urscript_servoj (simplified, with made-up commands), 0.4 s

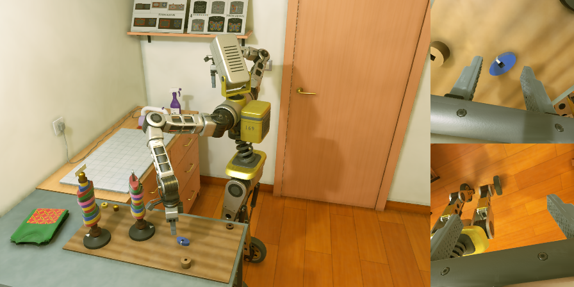R joints 1 118 36 120 -47 103 -136, 273 -297 1256, 0 0 -100, 0 -100 0, 110. L joints 111 44 105 100 78 59 -105, 69 623 949, 0 0 -100, 54 -84 0, 51. Torso joints 482. Base. Camera -535 1504 1894, 37 -80 -47, -91 -41 -2
right: servoj([0.0147, 2.0536, 0.6299, 2.0933, -0.8134, 1.8032, -2.3677])
right: rq_move(0)
left: servoj([1.9377, 0.7659, 1.8323, 1.7387, 1.3695, 1.0296, -1.8375])
left: rq_move(138)
set_torso([0.482])
set_base([0.000, 0.000, 0.0000])

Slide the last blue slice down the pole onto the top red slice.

right: servoj([0.0142, 2.0529, 0.6294, 2.0942, -0.8144, 1.8024, -2.3675])
left: servoj([1.9483, 0.8241, 1.9475, 1.8110, 1.4444, 0.8812, -2.5557])
set_base([0.000, 0.000, -0.0001])
